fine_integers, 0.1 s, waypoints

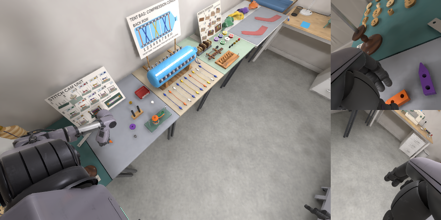R 455 -425 329, 0 0 -100, 100 0 0, 96, tips 15 -12 123, 26 105 124, 5 106 125, -16 106 122, -40 102 103. L 68 505 41, 1 0 -100, 93 36 1, 29, tips 15 -25 124, 22 -69 125, 5 -69 125, -11 -40 66, -27 -38 59. Base. Head 45 62. Camera 205 45 916, 33 33 -88, 71 -71 0
45487,-42475,32862,-22211,-22212,4,9600,1502,-1198,12309,2592,10543,12444,500,10623,12531,-1610,10618,12174,-3972,10202,10319,6762,50456,4147,17776,25864,107,2901,1526,-2468,12410,2242,-6868,12513,500,-6870,12504,-1129,-4003,6642,-2703,-3753,5905,0,0,0,7862,10832

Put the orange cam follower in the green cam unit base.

45453,-42490,32797,-22213,-22215,2,9600,1500,-1193,12310,2591,10539,12445,500,10620,12532,-1610,10615,12175,-3972,10200,10320,6828,50475,3801,17628,26058,117,2884,1535,-2458,12408,2254,-6893,12519,500,-6834,12453,-1130,-4003,6512,-2703,-3755,5868,-9,-5,6,7882,10804
